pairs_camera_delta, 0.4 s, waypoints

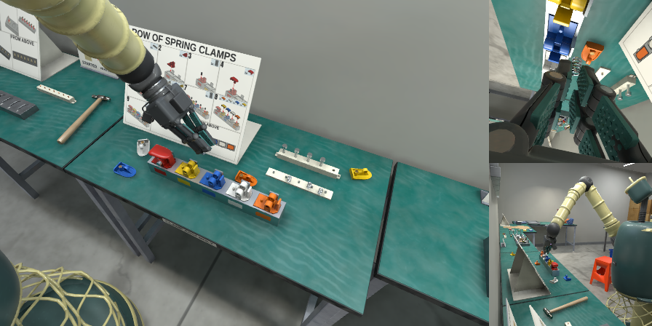R -102 -47 678, 57 71 41, 44 -69 58, 10. Base. Camera 637, 1 -64 -77

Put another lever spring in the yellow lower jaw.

position x=-61 y=+24 z=+30 rotation rx=+0.4 ry=+0.0 rz=+0.1 grip=-4 | base forward=+0 left=+0 turn_left=+0.0
